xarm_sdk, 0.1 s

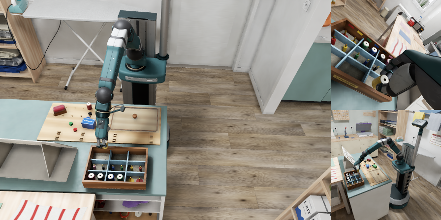R 704 -62 121, 0 0 -100, 99 -12 0, 21, tips 14 28 124, 21 63 126, 4 65 125. Base. Camera 1401 212 1133, -68 0 -73, -5 100 6
arm.set_servo_cartesian([704.5, -62.4, 121.5, -179.9, 0.2, 83.3])
arm.set_gripper_position(182)
arm.move_thumb(14.4, 28.1, 124.4)
arm.move_index(21.5, 62.9, 125.6)
arm.move_middle(4.1, 64.6, 124.9)
base.move(0.0, 0.0, 0.0)

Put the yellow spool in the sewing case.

arm.set_servo_cartesian([743.6, -20.5, 124.4, -179.9, 0.2, 86.9])
arm.set_gripper_position(52)
arm.move_thumb(15.9, 40.2, 121.5)
arm.move_index(20.5, 54.9, 123.4)
arm.move_middle(4.2, 62.2, 124.1)
